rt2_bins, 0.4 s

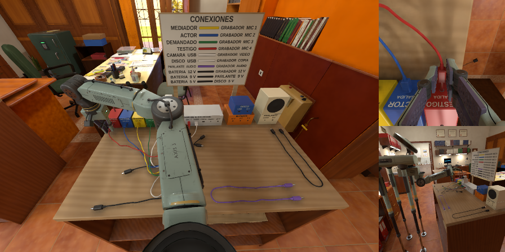R 748 406 47, 20 1 -98, -4 100 1, 14. Base. Head 0 41. Camera 240 0 506, 75 0 -66, 0 -100 0

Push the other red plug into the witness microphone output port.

0 130 128 128 128 128 128 238 128 128 128 128 128
